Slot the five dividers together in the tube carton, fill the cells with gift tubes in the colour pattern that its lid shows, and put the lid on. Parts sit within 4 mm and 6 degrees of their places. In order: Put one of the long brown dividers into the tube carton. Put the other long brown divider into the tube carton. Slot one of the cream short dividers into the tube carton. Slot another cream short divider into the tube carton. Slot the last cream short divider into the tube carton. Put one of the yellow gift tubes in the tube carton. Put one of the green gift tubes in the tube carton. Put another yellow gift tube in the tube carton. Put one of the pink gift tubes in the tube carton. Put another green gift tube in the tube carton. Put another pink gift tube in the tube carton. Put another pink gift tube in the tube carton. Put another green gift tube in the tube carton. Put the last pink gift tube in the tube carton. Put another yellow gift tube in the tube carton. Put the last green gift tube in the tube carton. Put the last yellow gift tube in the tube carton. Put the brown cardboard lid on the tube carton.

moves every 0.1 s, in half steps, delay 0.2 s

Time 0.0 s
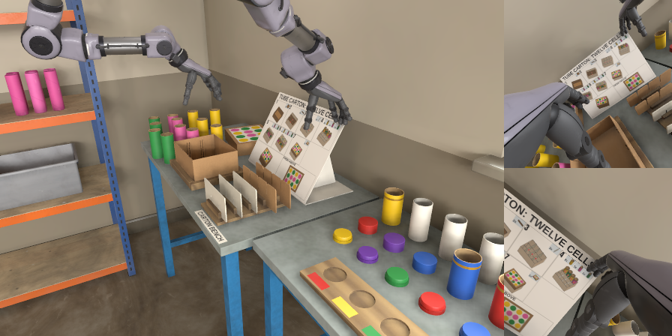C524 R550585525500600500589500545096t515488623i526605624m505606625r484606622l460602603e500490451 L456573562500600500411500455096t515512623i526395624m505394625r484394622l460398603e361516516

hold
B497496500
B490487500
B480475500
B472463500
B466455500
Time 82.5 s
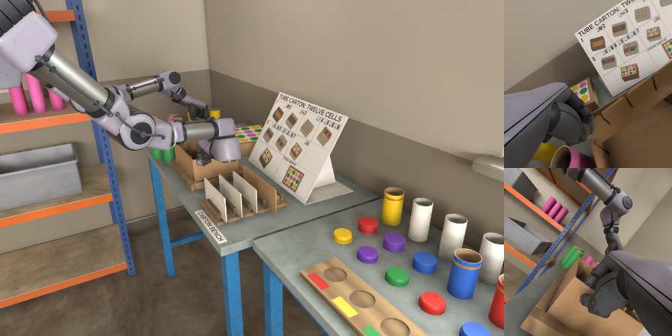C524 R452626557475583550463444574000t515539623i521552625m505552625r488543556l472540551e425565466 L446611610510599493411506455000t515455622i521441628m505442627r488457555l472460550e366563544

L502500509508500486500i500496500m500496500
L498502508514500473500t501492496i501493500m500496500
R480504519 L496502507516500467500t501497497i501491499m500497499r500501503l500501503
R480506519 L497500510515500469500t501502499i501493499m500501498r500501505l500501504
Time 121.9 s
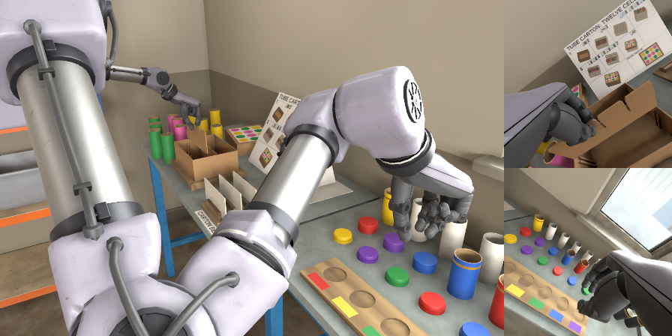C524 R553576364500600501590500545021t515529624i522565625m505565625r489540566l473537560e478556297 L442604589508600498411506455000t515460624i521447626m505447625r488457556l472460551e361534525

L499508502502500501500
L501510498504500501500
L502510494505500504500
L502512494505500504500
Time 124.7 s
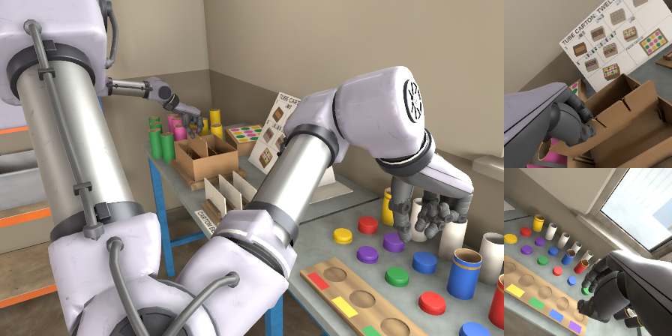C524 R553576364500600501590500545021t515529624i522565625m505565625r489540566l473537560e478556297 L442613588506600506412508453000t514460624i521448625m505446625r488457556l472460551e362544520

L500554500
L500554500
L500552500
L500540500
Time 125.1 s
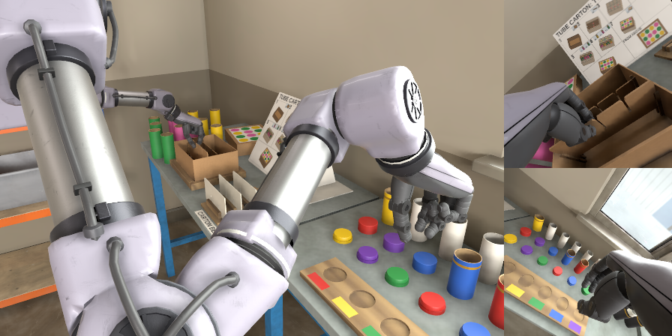C524 R553576364500600501590500545021t515529624i522565625m505565625r489540566l473537560e477556297 L442623588506600505412508453000t514460624i521448625m505446625r488457556l472460551e367552516

L501528498t502487495m500505497
hold
hold
hold
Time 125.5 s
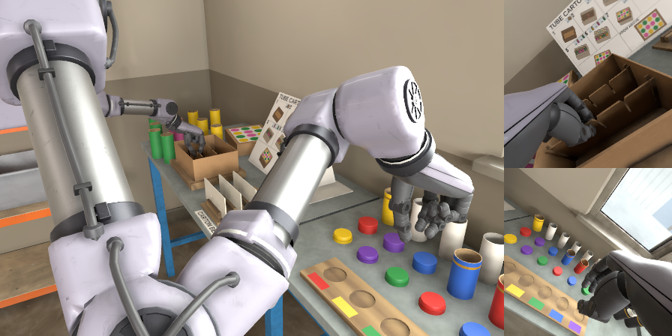C524 R553576364500600501590499545021t515529624i522565625m505565625r489540566l473537560e477556297 L442631588506600505412508453000t514460624i521448625m505447625r488457556l472460551e372557513

L500502500
hold
Lt502490497i499506498m500504498
Lt501497499i500502499m500501499
Lt500501500i500499500m500499500
hold
Lt500501500i500499500m500499500
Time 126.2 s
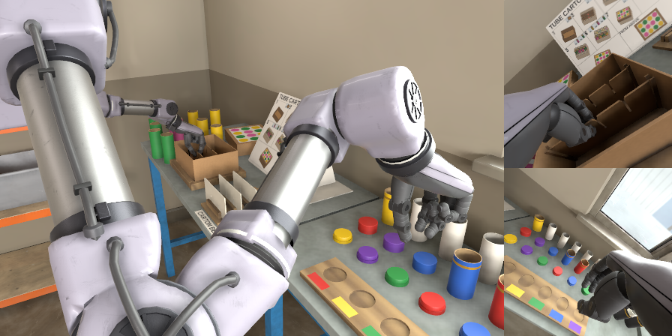C524 R553576364500600501590499545021t515529624i522565625m505565625r489540566l473537560e477556297 L442631588506600506412508453000t515461624i521447626m505446625r488457556l472460551e372557513

Li500499500m500499500
Lt500503500i500497500m500497500
Lt500507500i501492500m500493500r500501503l500501502
Lt500508500i501491500m500493501r500502506l500501504
Lt501505500r500503507l500501504
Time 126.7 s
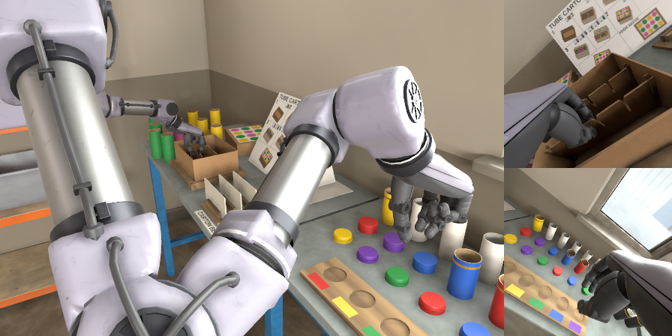C524 R553576364500600501590500545021t515529624i522565625m505565625r489540566l473537560e478556297 L442631588506600506412508453003t514463624i521445626m505444625r488457556l472460551e373557513

Lm500497500r500501506l500501505
Lr500500504
L500496500m500499500l500501503
L499476502r500500502l500501502
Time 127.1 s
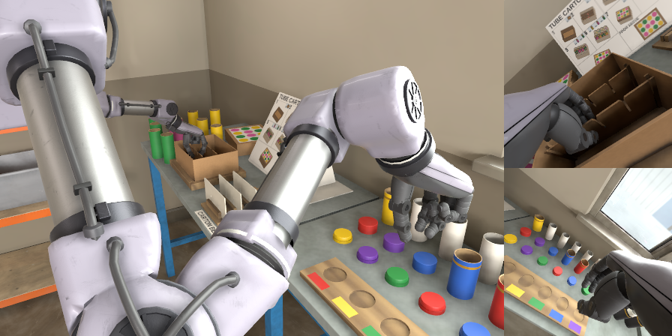C524 R553576364500600501590499545021t515529624i522565625m505565625r489540566l473537560e478556297 L442631588506600506412508453018t515470624i522436626m505437625r489460563l473461556e373558513

L499452502
L499426498
L501416490t500502500i500498500m500498500
L507436477
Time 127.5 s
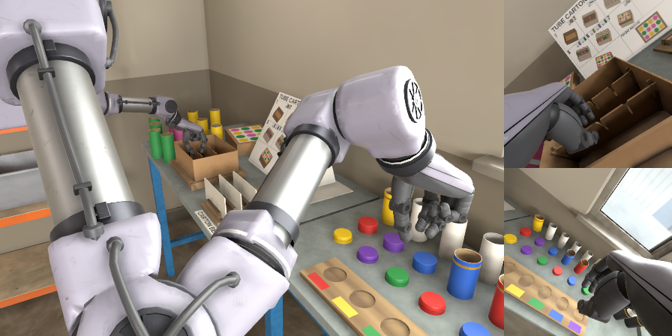C524 R553576364500600501590499545021t515529624i522565625m505565625r489540566l473537560e478556297 L442626588506600506412508453019t515470624i522436626m505436625r489460566l473462559e370555515

L512462460
L519486435498502501500
L525496414
L529500400498500501500
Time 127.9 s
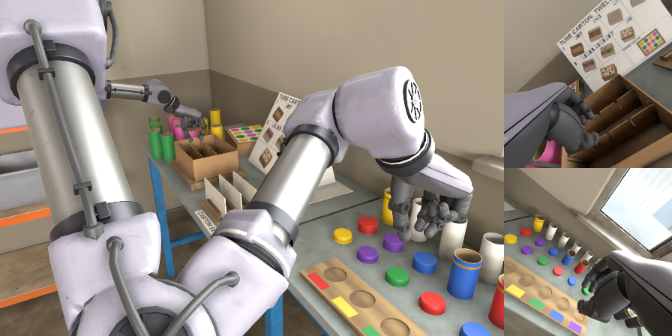C524 R553576365500600501590499545021t515529624i522565625m505565625r489540566l473537560e478556297 L443613584505600506412508453022t515472624i522434626m505434625r489460566l473462559e360545518

L531502394498500501500
L533502389496502501500
L533502389496502501500
L531500388497502503500
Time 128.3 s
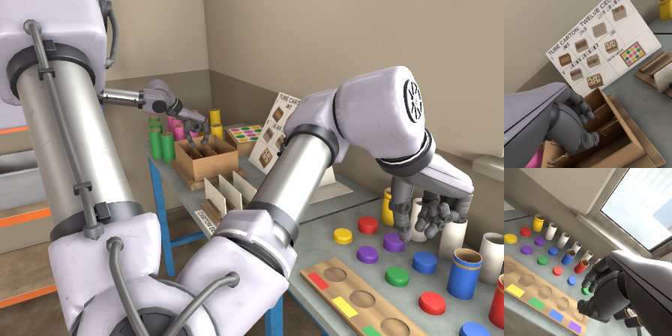C524 R553576364500600501590500545021t515529624i522565625m505565625r489540566l473537560e478556297 L449612565504600505412506453023t515472624i522434626m505434625r489460566l473462559e355548513

L533500389
L535500389497502503500
L533502389
L533500389497500503500
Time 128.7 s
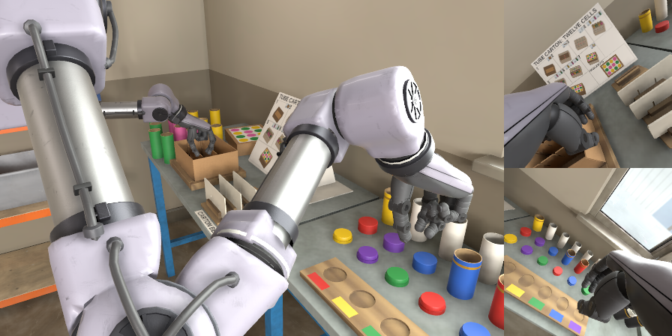C524 R553576364500600501590500545021t515529624i522565625m505565625r489540566l473537560e478556297 L455612542503600503411504454023t515472624i522434626m505434625r489460566l473462559e357561499

L532502391497500503500
L532512399495502503500
L529526408
L517536441
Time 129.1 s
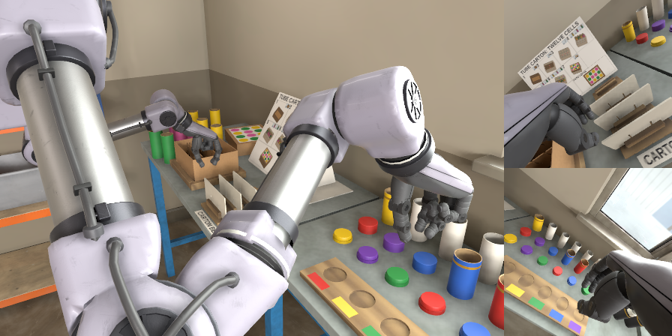C524 R553576364500600501590500544021t515529624i522565625m505565625r489540566l473537560e477556297 L462613520501600502411502454023t515472624i522434626m505434625r489460566l473462559e368579472

L510538467
L501526490
hold
hold
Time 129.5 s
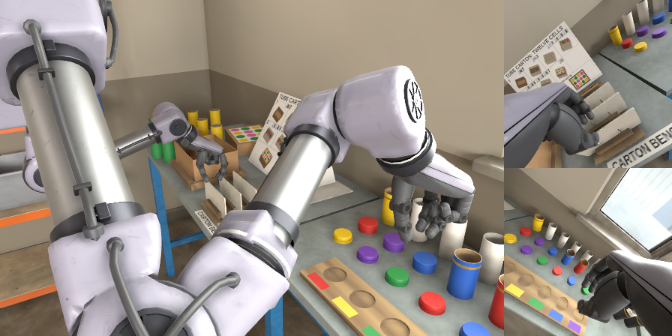C524 R553576364500600501590499545021t515529624i522565625m505565625r489540566l473537560e478556297 L466619506500600500411500455023t515472624i522434626m505434625r489460566l473462559e378583451

hold
L500512500
L499524502
L500534500
L500536500t500498500i500503500m500502500
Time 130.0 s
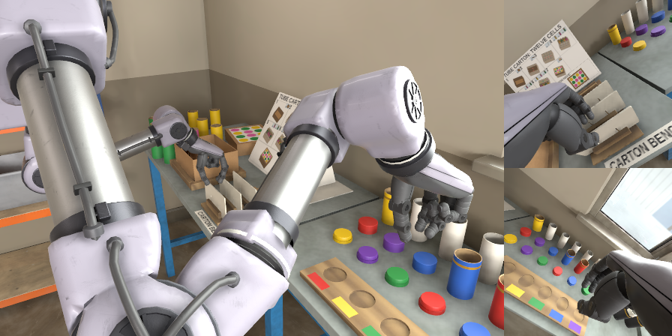C524 R553576364500600501590499545021t515529624i522565625m505565625r489540566l473537560e478556297 L466621506500600500411500455023t515472624i522434626m505434625r489460566l473462559e378583450

L500532500t500495500i499506500m500505500
L500522500i499506500m500505500
Lt500496500i499506500m500505500
Lt500496500i500504500m500505500
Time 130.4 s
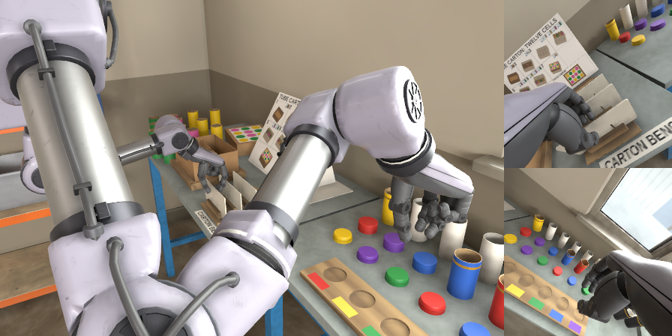C524 R553576364500600501590500545021t515529624i522565625m505565625r489540566l473537560e478556297 L466627506500600500411500455019t515470624i522437626m505436625r489460566l473462559e378583449

L500500500m500504500
Lt500496500i500505499m500505500
Lt500496500i499507500m500505500
Lt500496500m500505500
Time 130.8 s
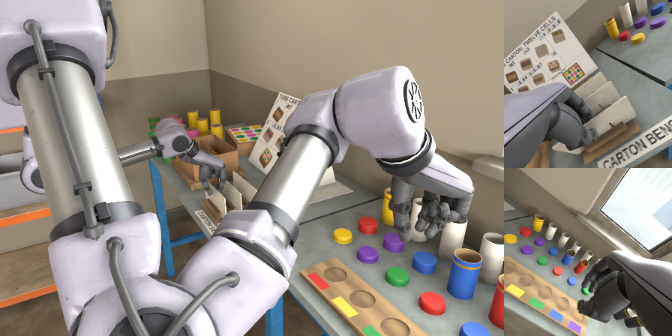C524 R553576364500600501590499545021t515529624i522565625m505565625r489540566l473537560e478556297 L466629506500600500411500455007t515465624i521443626m505442625r489460566l473462559e378583449

Lt500496500m500504499
Lt500496499i500504498m500502499
Lt501491497i500506498m500503498r500500497l500500498
Lt502486494i499508496m500505496
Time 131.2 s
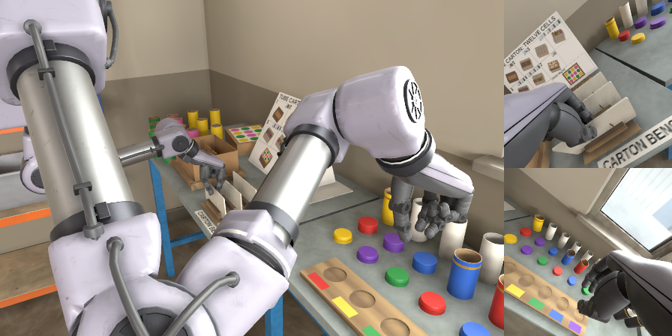C524 R553576364500600501590499545021t515529624i522565625m505565625r489540566l473537560e478556297 L466629506500600500411500455001t515463625i521447626m505447626r489460566l473462559e378583449

Lm500506497r500500497l500500497
Lt501485495i499509497m500507497r500500497
L500486500i499509497r500500497l500500498
L500462500r500500497l500500498
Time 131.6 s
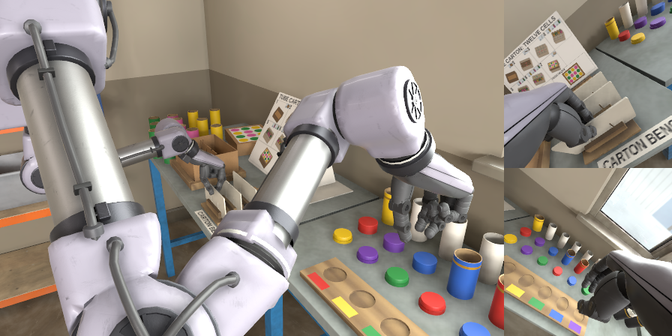C524 R553576364500600501590499545021t515529624i522565625m505565625r489540566l473537560e478556297 L466629506500600500411500455000t515461624i521448626m505448625r489460563l473462557e378583449

L499432504
L497408512r500499497l500499498
L494402527
L491418543499496502500t502486495r500499497l500499498
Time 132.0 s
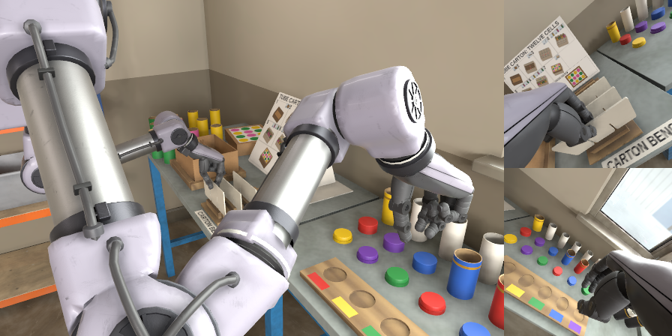C524 R553576364500600501590499545021t515529624i522565625m505565625r489540566l473537560e478556297 L466622506501600500411501455000t515461624i521448626m505448625r489460560l473462555e378583450

L487442557500484500500
L486464563502464501500
L483480572502448499500r500498499l500499499
L480492590502444499500
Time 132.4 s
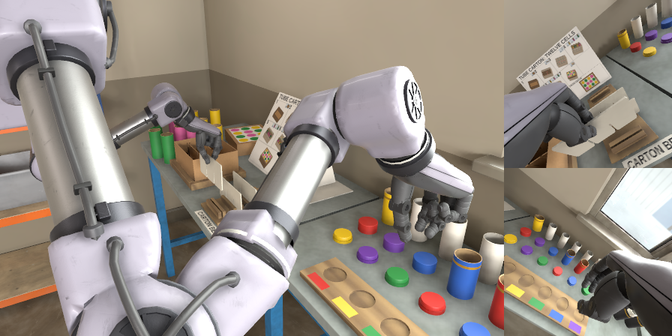C524 R553576365500600501590499545021t515529624i522565625m505565625r489540566l473537560e478556297 L464605514500600500413501451000t515461624i521448626m505448625r488459557l473461553e375582465

L474498609502444499500
L472500617504444499500
L474500615504444499500
L474500615504444499500
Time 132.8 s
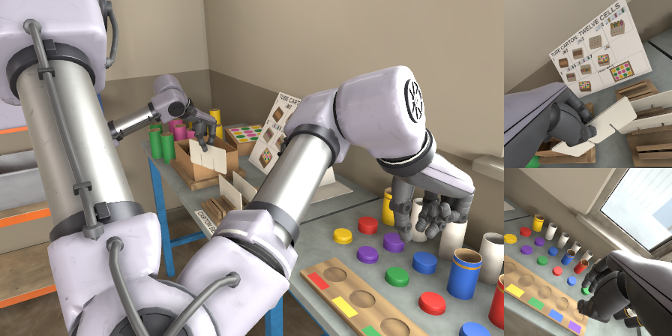C524 R553576364500600501590499545021t515529624i522565625m505565625r489540566l473537560e478556297 L460603532501600501437502423000t515461624i521448626m505448625r488457556l472460552e373579478

L472498617504446499500
L472500617504446499500
L472502615504444499500
L474502615504442499500
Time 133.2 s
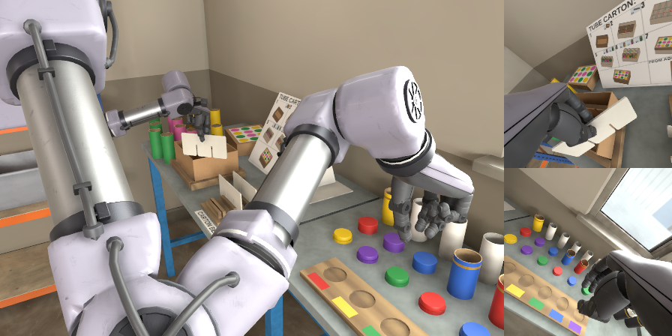C524 R553576364500600501590499545021t515529624i522565625m505565625r489540566l473537560e478556297 L454602555501600504471504404000t515461624i521448626m505448625r488457556l472460552e375573494

L477500606504442499500
L480502588504442499500
L484502577504446501500
L483504578502454501500
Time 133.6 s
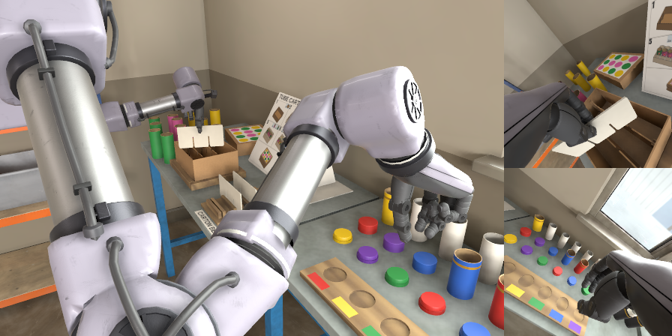C524 R553576364500600501590499545021t515529624i522565625m505565625r489540566l473537560e477556297 L449602579500600506511506401000t515461624i521448626m505448625r488457556l472460552e385569503

L484502575502470501500
L483504564
L491506539
L497506516
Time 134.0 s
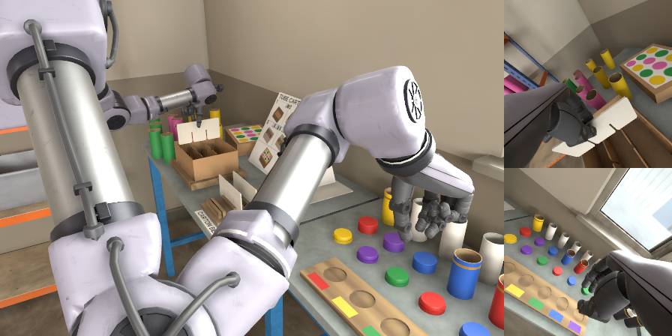C524 R553576364500600501590499545021t515529624i522565625m505565625r489540566l473537560e477556297 L445602595499600507541507409000t515461624i521448626m505448625r488457556l472460552e399565510

Lt503485494m500505497l500499499
hold
hold
hold
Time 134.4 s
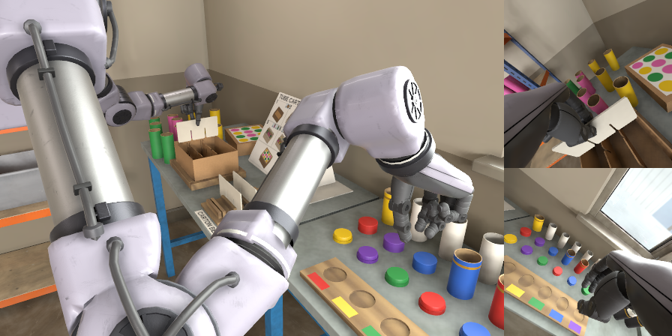C524 R553576364500600501590499545021t515529624i522565625m505565625r489540566l473537560e478556297 L444603600498600507543507410000t515461624i521448626m505448625r488457556l472460551e401563512

L502504501497498503500
L504508501494498507500
L506510502494500507500
L504514501496500505500
